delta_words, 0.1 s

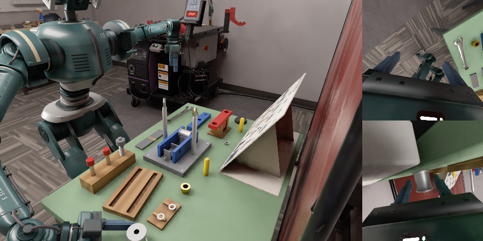R -109 494 322, 88 38 27, -29 0 96, 57. L -38 341 1214, 0 100 0, 22 0 -98, 110. Base. Camera 522, 1 49 87, 100 -1 0

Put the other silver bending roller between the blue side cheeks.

R right 3 down 3 away 1 open 1 L right 0 B500500500
